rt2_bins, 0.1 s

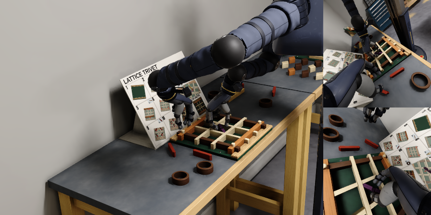R 320 106 48, -17 1 -98, 93 33 -16, 26, tips 15 23 124, 24 65 125, 7 63 124, -10 41 66, -22 39 59. L 413 308 142, 0 0 -100, 37 93 0, 23, tips 15 -28 124, 24 -66 126, 6 -66 126, -10 -40 66, -21 -39 59. Base. Camera -2 1783 866, 29 -87 -39, -95 -29 -6

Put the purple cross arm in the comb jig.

0 128 128 128 128 128 128 186 128 130 129 128 128 128 128 129 128 128 128 128 128 128 128 128 128 128 128 128 128 192 128 128 128 128 128 128 128 128 128 128 128 128 128 128 128 128 128 128
